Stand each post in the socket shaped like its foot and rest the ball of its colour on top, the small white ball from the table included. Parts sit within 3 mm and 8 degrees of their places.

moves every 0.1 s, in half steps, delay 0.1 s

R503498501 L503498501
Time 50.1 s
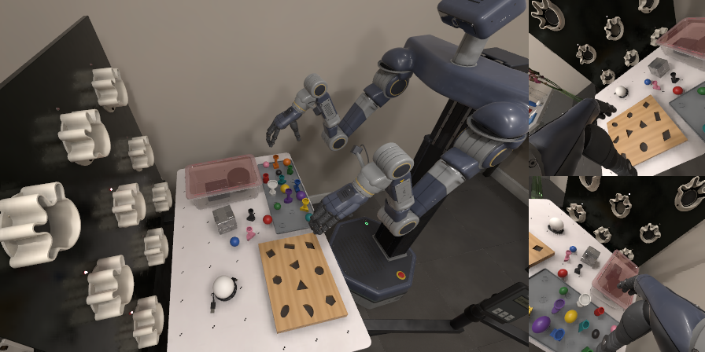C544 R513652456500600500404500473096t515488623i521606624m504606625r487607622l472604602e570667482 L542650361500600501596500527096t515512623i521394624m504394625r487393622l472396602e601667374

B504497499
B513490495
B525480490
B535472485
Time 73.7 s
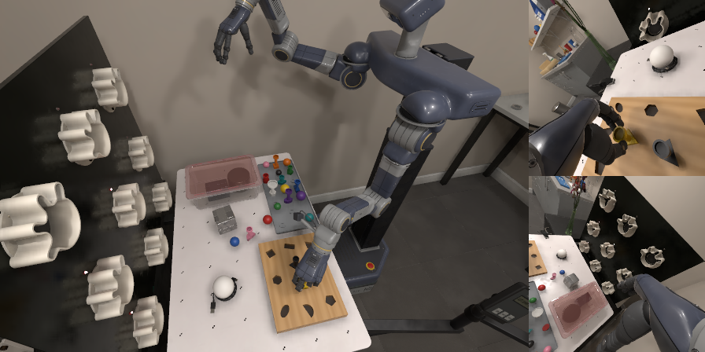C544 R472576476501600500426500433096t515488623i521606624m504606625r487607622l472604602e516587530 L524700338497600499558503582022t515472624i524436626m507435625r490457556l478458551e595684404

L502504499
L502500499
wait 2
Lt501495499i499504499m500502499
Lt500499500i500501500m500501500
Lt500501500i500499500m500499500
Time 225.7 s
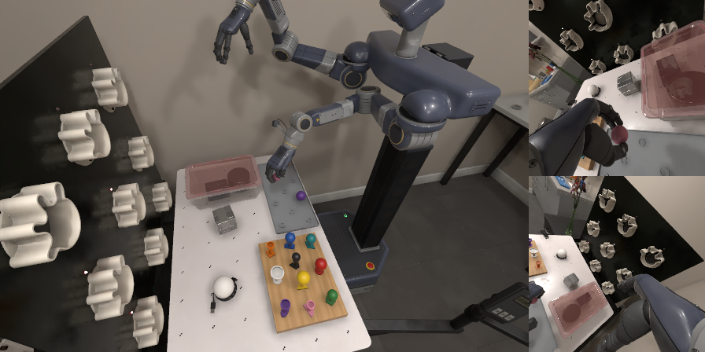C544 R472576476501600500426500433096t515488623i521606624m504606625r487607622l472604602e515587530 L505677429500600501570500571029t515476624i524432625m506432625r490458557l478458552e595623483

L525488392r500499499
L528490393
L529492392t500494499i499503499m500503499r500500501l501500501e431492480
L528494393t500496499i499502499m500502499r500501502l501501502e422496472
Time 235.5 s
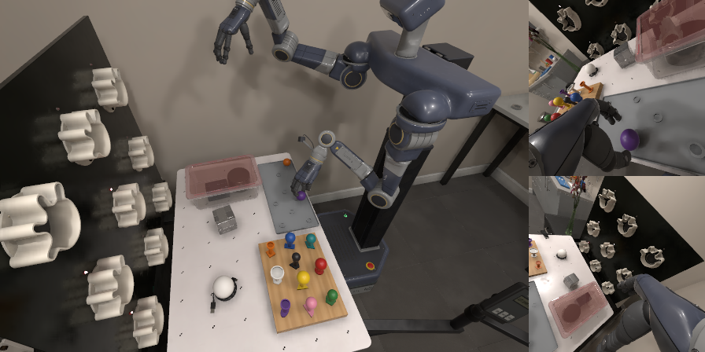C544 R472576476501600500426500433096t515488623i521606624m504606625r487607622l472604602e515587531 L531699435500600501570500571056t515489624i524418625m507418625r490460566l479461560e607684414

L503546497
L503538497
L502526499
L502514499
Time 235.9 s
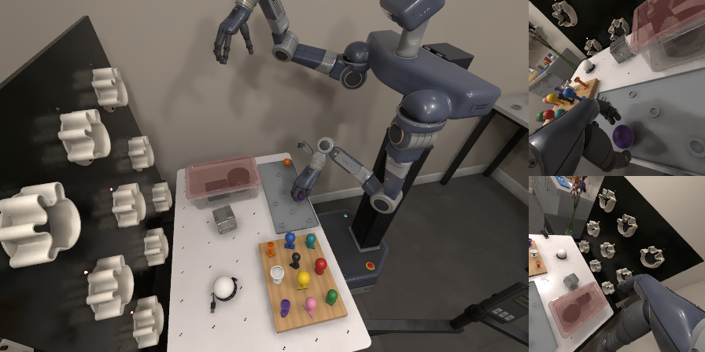C544 R472576476501600500426500433096t515488623i521606624m504606625r487607622l472604602e515587531 L531708435500600500570500571056t515489624i524418625m507418625r490460566l479461560e608684408

L503504501
hold
L502500499
hold
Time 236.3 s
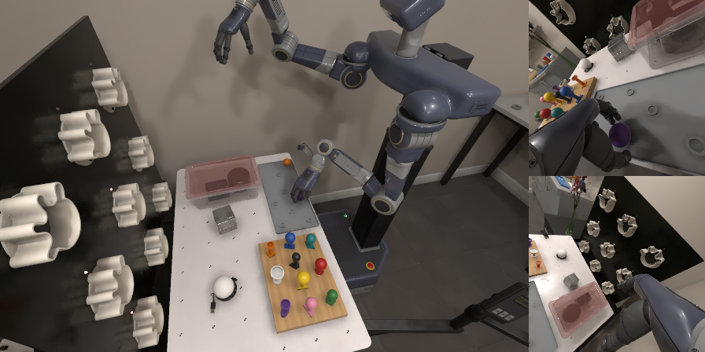C544 R472576476501600500426500433096t515488623i521606624m504606625r487607622l472604602e515587531 L531710435500600501570500571056t515489624i524418625m507418625r490460566l479461560e608684407

Lt500495501i500504501m500505500
Li500505501
Lt500495500i500505500m500505500
Lt500496500i500506500m500505500
Lt500496500
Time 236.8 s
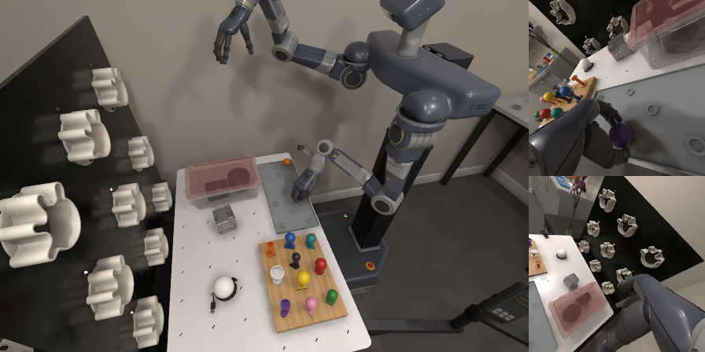C544 R472576476501600500426500433096t515488623i521606624m504606625r487607622l472604602e515587531 L531710435500600501570500571045t515483625i524424626m507424625r490460566l479461560e608684407

Lt500499500i500501500m500501500
Lt500494499i499503499m500503499r500500498l500500499
Lt500491499i499504499m500504499r500500497l500500497
L502496499l501500497
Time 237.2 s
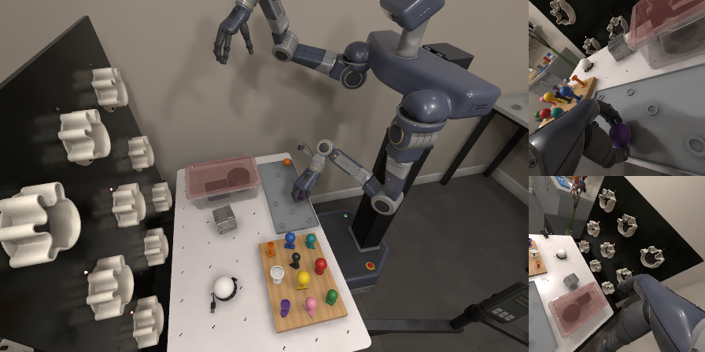C544 R472576476501600500426500433096t515488623i521606624m504606625r487607622l472604602e515587531 L531710435500600501570500571040t515481625i524427625m507426625r490460565l479461559e608684407

L503474495t501491498i500505499m499505499r500500497
L501450489r500500497l501499498
L496432468t501492499m500505499l500500498
L490424442r500500497l500500498
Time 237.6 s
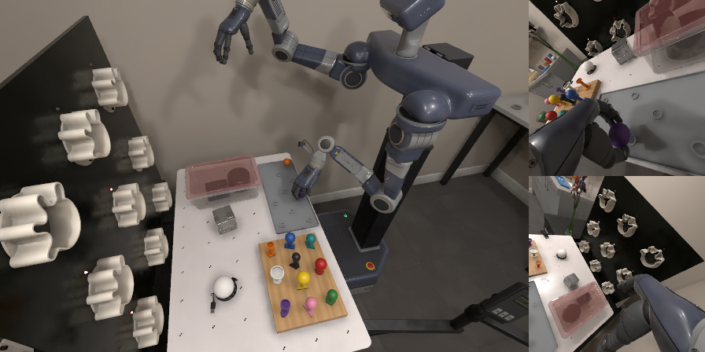C544 R472576476501600500426500433096t515488623i521606624m504606625r487607622l472604602e515587531 L531703433500600501570500571039t515481624i524427625m506427625r491460562l479460556e608684409

L488430420t500491499l500500498
L486446408r500500497l500499498
L484458402
L484466400t500492499i499504500m500503499r499499499l500499499
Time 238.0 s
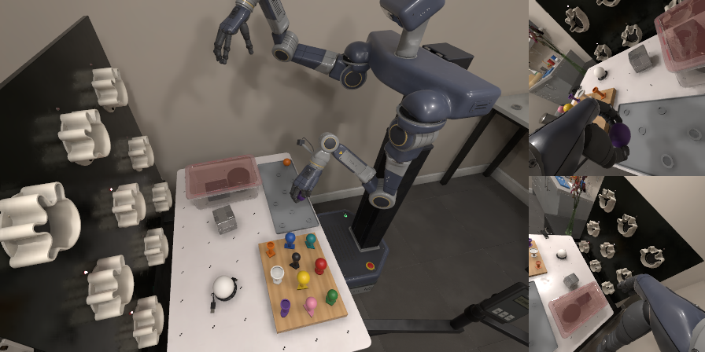C544 R472576476501600500426500433096t515488623i521606624m504606625r487607622l472604602e515587531 L528689415500600501570499571039t515481624i524428625m506427625r491460558l479460553e607684414

L485470398t501493499l500499499
L485474398r499498500
L483480397t501494499i500503499r500498500
L480486395t500495499m500502499r500499501l500500501
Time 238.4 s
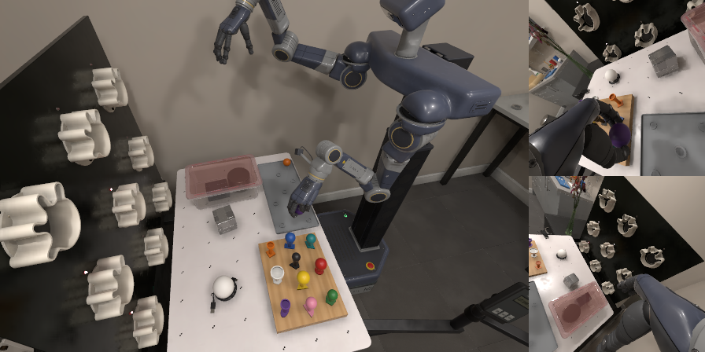C544 R472576476501600500426500433096t515488623i521606624m504606625r487607622l472604602e515587531 L524683393500600501570499571039t515481624i524427626m506427625r490459558l478459552e601683421

L481488393l500501502
L482488395t500493499m500503500r500500501
L482492395t500491499i499504500m500504500l501500500
L482494395t501490499m500504499r500499498l501499499
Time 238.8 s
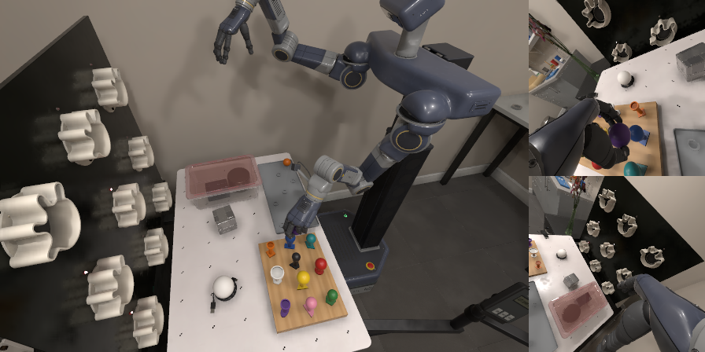C544 R472576476500600500426500433096t515488623i521606624m504606625r487607622l472604602e515587531 L519680370500600501570499571039t515481624i524427625m506427625r490458559l478460554e584680427

L482496395l500499498e415466476
L482498395t501492499e420464464
L482502395t500495499i499504499m500503499e431466452
L480504395t500496499i500503499r500501501l501501501e440466443
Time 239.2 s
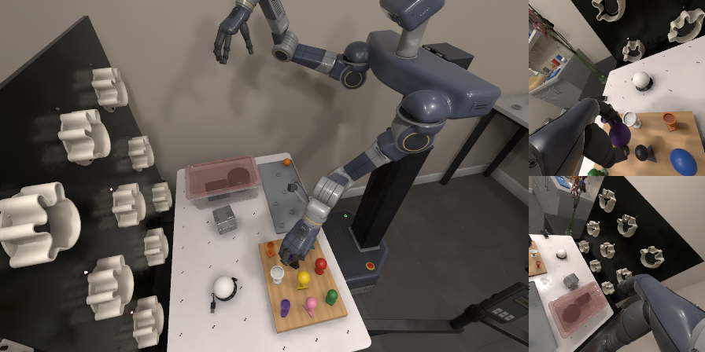C544 R472576476500600500426500433096t515488623i521606624m504606625r487607622l472604602e515587531 L515680347500600501570499572039t515481624i524427626m506427625r490457557l478459552e565672421

L480506395t500496500m500502500r500501502l501501502e447466437
L481510399t501493499r500501503l501501503e457466436
L482518415t501491498i499504499m500504499r500500501l500500501
L486526435t501491499r500499499l500499499
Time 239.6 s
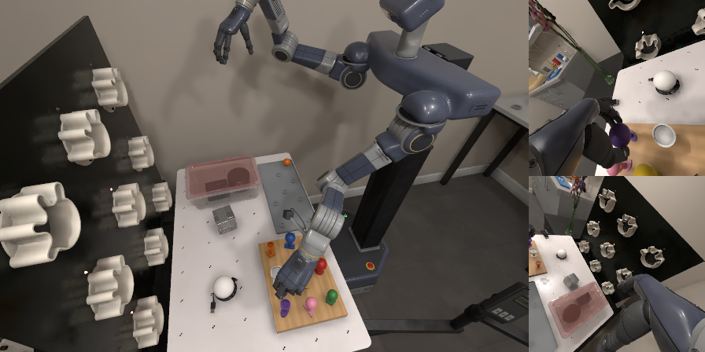C544 R472576476501600500426500433096t515488623i521606624m504606625r487607622l472604602e516587531 L511682324500600501570499572039t515481624i524427625m506427626r490459560l479460554e553664408

L492532467r500499498
L496530493t500491499i499505500r500499498l500499498
L497522505
L500510506
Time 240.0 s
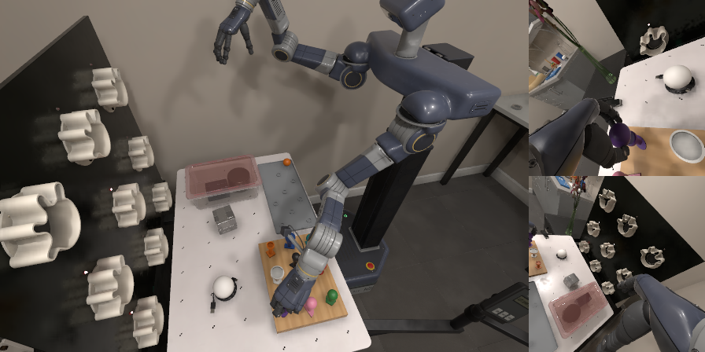C544 R472576476501600500426500433096t515488623i521606624m504606625r487607622l472604602e515587531 L509688317500600501570500571039t515481624i524427625m506427625r490457558l478459552e552663402

L501502504t501492499i500504499r500500499
Lt501494499i500503499m500503499
L502500499t501495499m500502499r500501501l501501501
Lt500496500m500502500r500501503l501501502
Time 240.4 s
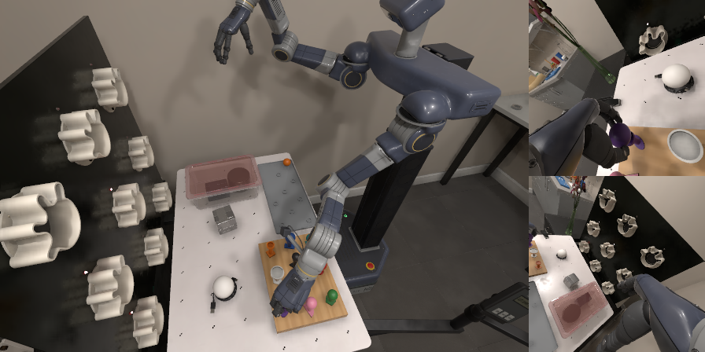C544 R472576476501600500426500433096t515488623i521606624m504606625r487607622l472604602e516587531 L509689317500600501570500571039t515481624i524427625m506427625r490457557l478458552e553664403

Lt500493499m500503499
Lt500490498i499504499m500504499r499500500
Ll500500499
Lt501492499r500499498l500499499
